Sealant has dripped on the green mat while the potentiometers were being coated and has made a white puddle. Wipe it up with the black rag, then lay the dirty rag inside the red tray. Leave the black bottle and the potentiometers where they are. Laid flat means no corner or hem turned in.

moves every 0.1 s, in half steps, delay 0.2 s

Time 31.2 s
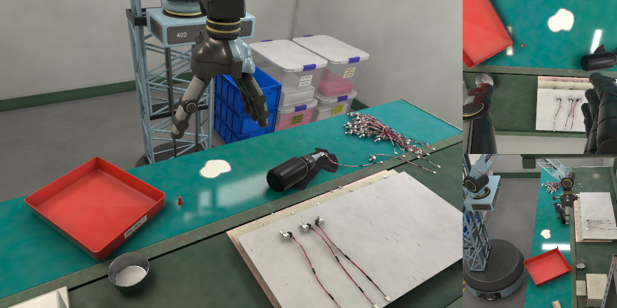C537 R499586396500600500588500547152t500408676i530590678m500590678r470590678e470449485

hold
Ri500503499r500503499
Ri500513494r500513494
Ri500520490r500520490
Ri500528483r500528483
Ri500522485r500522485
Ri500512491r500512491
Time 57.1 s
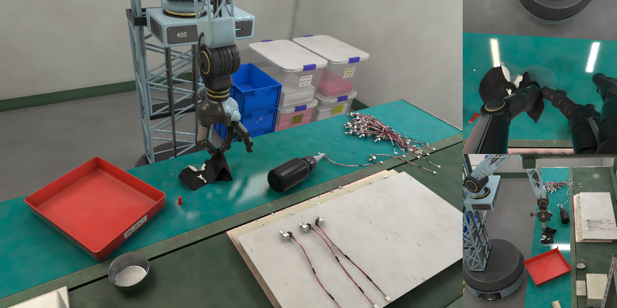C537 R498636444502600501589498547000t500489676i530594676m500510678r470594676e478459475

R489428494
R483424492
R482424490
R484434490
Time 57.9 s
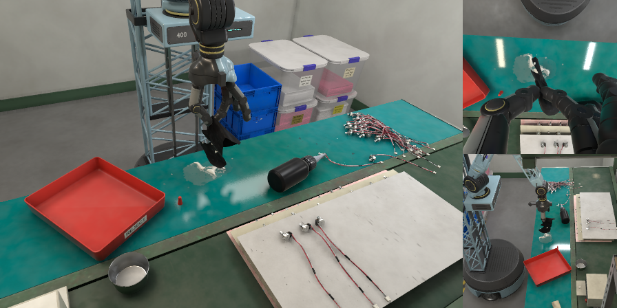C537 R493611441502600501588498547000t500489676i530594676m500510678r470594676e466442494

hold
hold
hold
hold
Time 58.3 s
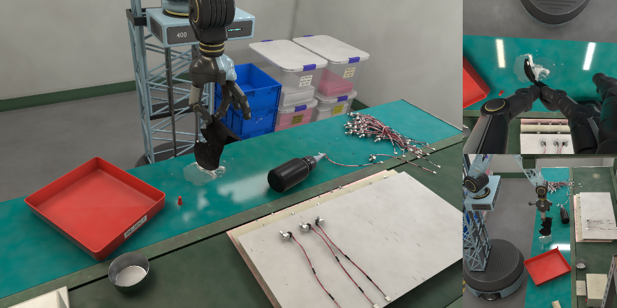C537 R493611441502600501588498547000t500489676i530594676m500510678r470594676e467442494

hold
hold
hold
R503502503
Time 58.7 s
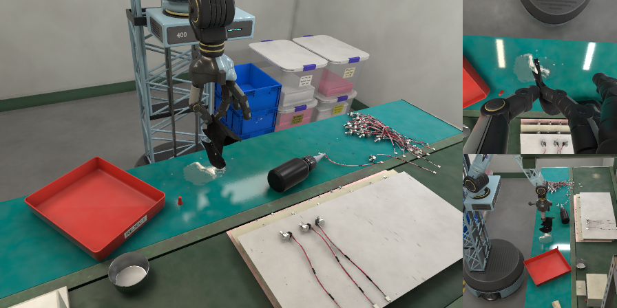C537 R493611441502600501589498546000t500489676i530594676m500510678r470594676e467442494

R520506515
R542510529
R558512540
R564514544
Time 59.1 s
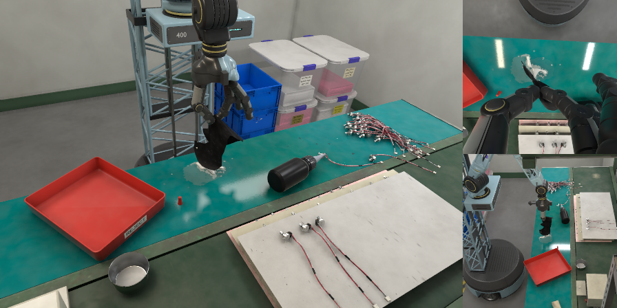C537 R497612444502600501589498546000t500489676i530594676m500510678r470594676e470442494

R564516545
R564516544
R552520538
R536526530
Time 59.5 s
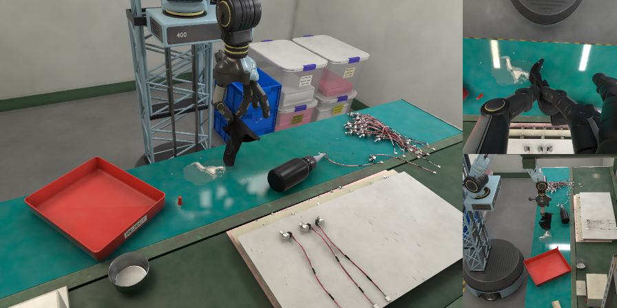C537 R512615454502600501589498546000t500489676i530594676m500510678r470594676e480443495

R512528512
R494528496500500500500
R482528490
R480528489
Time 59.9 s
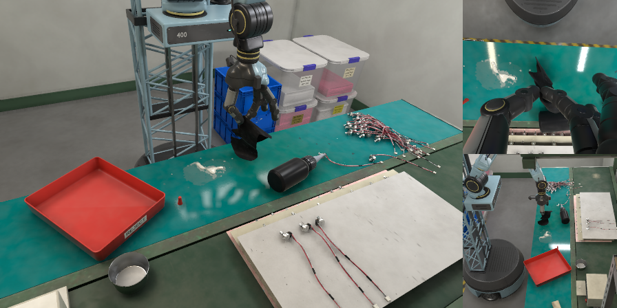C537 R515621457501600501589498546000t500489676i530594676m500510678r470594676e485446492

R478526490
R477524488
R477524488
R477526488
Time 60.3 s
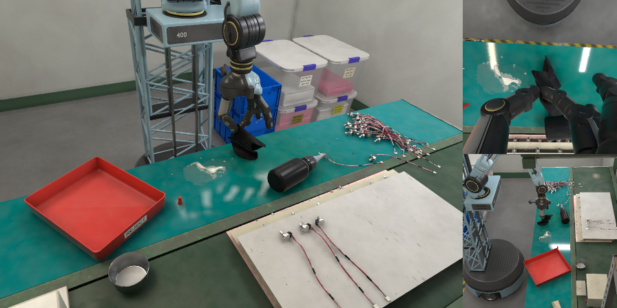C537 R510628454501600501589498546000t500489676i530594676m500510678r470594676e485450486

R479526488
R478526490
R478526490
R477524488
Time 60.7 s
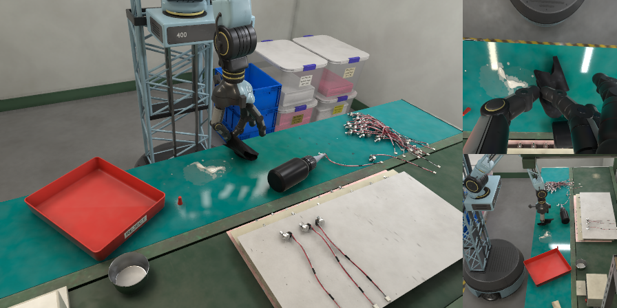C537 R506633452501600501589498546000t500489676i530594676m500510678r470594676e483454481

R477526488
R480526489
R480526489
R477524488
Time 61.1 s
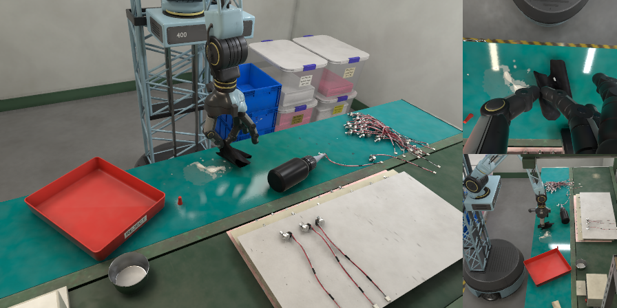C537 R501639450501600501588498547000t500489676i530594676m500510678r470594676e482459476

R477524488
R477526488
R476524487
R475520487
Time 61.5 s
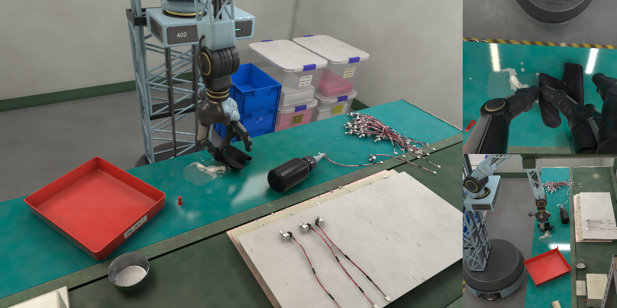C537 R496645447501600501588498547000t500489676i530594676m500510678r470594676e480463471

R477514488
R480510489
R480506489
R480504489
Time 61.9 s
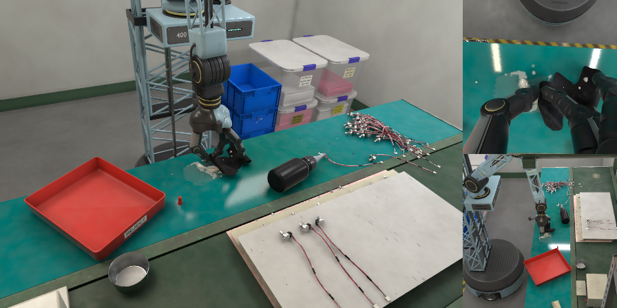C537 R491648444501600501588498547000t500489676i530594676m500510678r470594676e477467467

R481502491
R481502491
R480500489
R480500489
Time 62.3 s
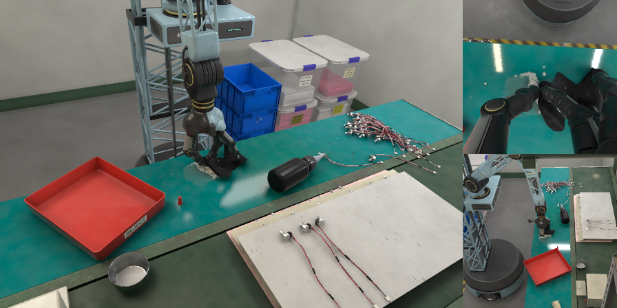C537 R487649442501600501589498547000t500489676i530594676m500510678r470594676e473467466

R480500489
R480500489
R480498489
R480498489
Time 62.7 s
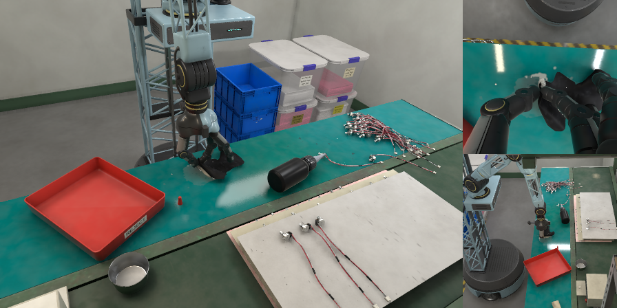C537 R482649440501600501588498547000t500489676i530594676m500510678r470594676e468468465

R480500489
R480500489
R481500491
R482498490e489500500
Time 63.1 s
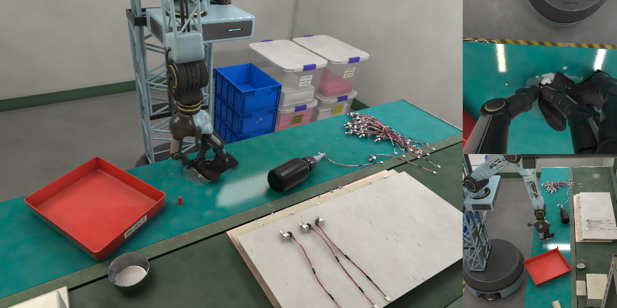C537 R478649437501600501589498546000t500489676i530594676m500510678r470594676e464468465

R482496489e487498501
R482492489e482496504
R481488491e481492506
R483480492
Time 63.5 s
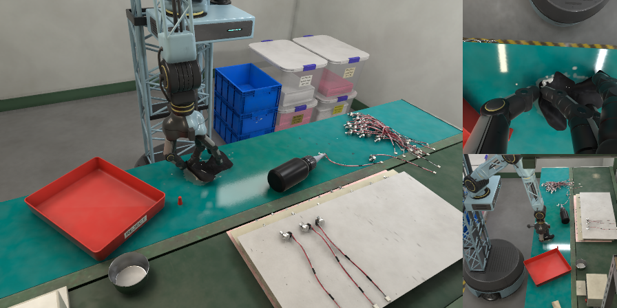C537 R474648435501600501589498546000t500489676i530594676m500510678r470594676e461468465

R486464493
R489450494
R494444496
R500442500
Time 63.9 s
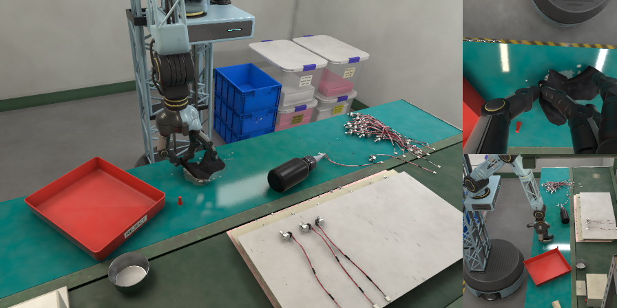C537 R470640434501600501589498546000t500489676i530594676m500510678r470594676e456462470

R506436504
R513428505
R517424508
R518424510
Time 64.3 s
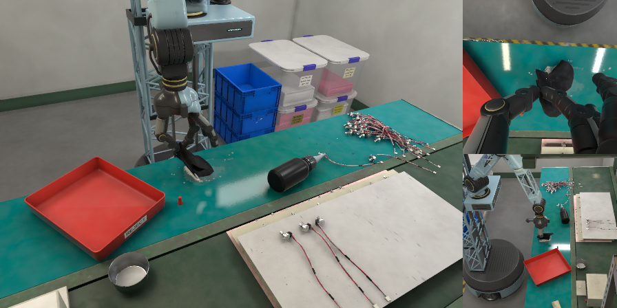C537 R472624434501600500589499546000t500489676i530594676m500510678r470594676e454453480

R515434509
R511448506
R508472503
hold
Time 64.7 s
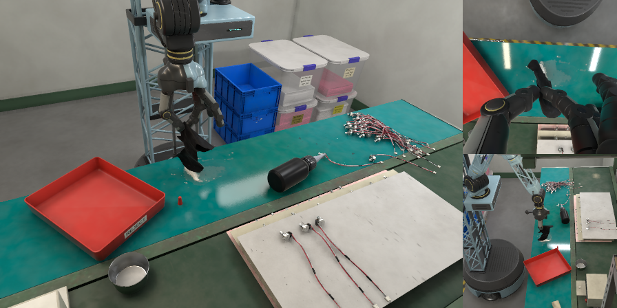C537 R475612436501600500589499547000t500489676i530594676m500510678r470594676e453444492

hold
hold
hold
hold
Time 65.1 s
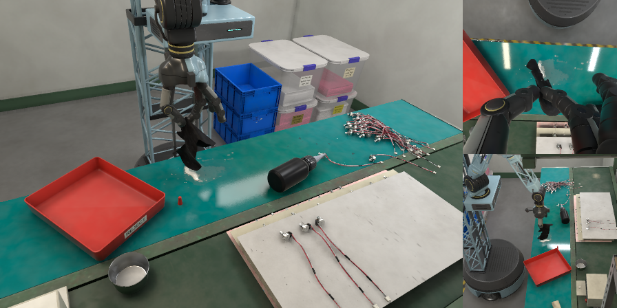C537 R475611436501600501589498546000t500489676i530594676m500510678r470594676e453443493

hold
hold
hold
hold
